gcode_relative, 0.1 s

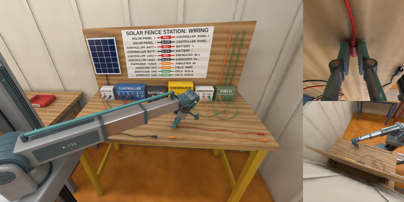R 627 458 21, -37 3 -93, -8 -100 0, 12. Base. Camera 596 -264 673, -13 83 -54, 99 12 -5

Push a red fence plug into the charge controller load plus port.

G91 G1 X-1.1 Y1.0 Z8.0 A0.0 B0.0 C-1.0 S0.0
